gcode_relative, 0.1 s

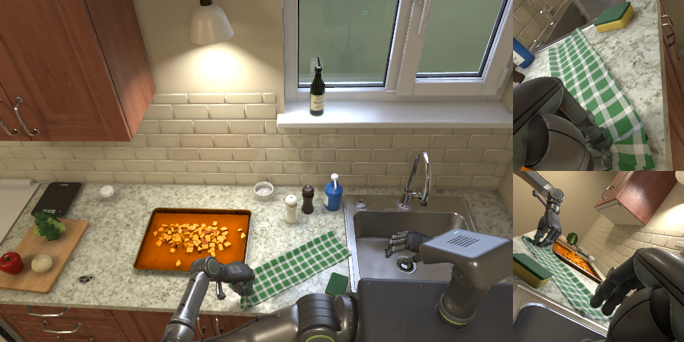R 545 -39 988, 11 61 -79, 15 77 62, 40, tips 18 26 148, 25 84 149, 5 84 149, -15 85 145, -33 88 130. L 412 514 929, 1 -2 -100, -53 85 -2, 0, tips 17 -47 149, 26 -63 150, 5 -60 149, -15 -58 145, -33 -60 130. Camera -384 311 2292, 73 11 -68, 9 -99 -7

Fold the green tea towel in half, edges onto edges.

T1 G91 G1 X0.0 Y0.0 Z0.0 A0.0 B0.0 C0.0 S40.1
T2 G91 G1 X0.0 Y0.1 Z8.9 A-0.1 B0.1 C0.5 S0.4
